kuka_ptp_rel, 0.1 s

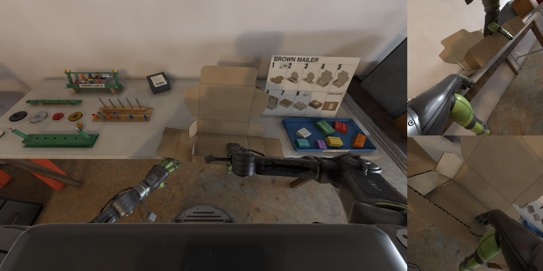R joints 46 40 -86 129 12 -92 90, 362 -110 722, 0 0 -100, 100 -9 0, 96, tips 15 -12 123, 21 105 124, 4 107 125, -13 107 122, -28 103 103. L joints -28 44 -24 117 -3 -2 26, 314 149 664, 44 -32 -84, -67 50 -54, 96, tips 15 12 123, 21 -104 125, 5 -105 125, -13 -107 122, -28 -105 102. Torso joints 340. Base. Head 0 55. Camera 90 1 1298, 57 0 -82, 0 -100 0

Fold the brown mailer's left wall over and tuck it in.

R: GRIP(88.4)
L: PTP_REL {A1 0.80, A2 3.25, A3 -0.28, A4 0.99, A5 1.36, A6 0.44, A7 1.14}
